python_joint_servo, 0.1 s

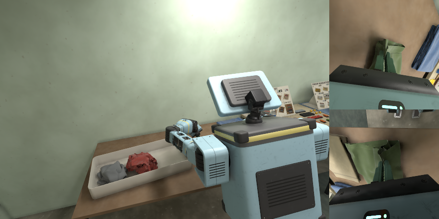R joints 102 11 -103 124 77 -99 101, 288 -56 90, 7 -27 -96, -24 93 -28, 4. L joints 103 20 -100 68 88 -46 -117, 650 56 86, 32 -37 -87, 17 -88 44, 6. Torso joints 455. Base. Camera -498 501 906, 91 -13 -40, -18 -98 -9
right.servo_j([1.777, 0.196, -1.795, 2.169, 1.348, -1.725, 1.755])
right.gripper.move(0.004)
left.servo_j([1.795, 0.353, -1.742, 1.194, 1.534, -0.805, -2.039])
left.gripper.move(0.006)
torso.move(0.455)
base.move(0.000, 0.000, 0.000)

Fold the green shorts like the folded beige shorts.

right.servo_j([1.771, 0.066, -1.854, 2.060, 1.355, -1.721, 1.798])
right.gripper.move(0.006)
left.servo_j([1.750, 0.403, -1.724, 1.195, 1.563, -0.775, -2.123])
left.gripper.move(0.004)
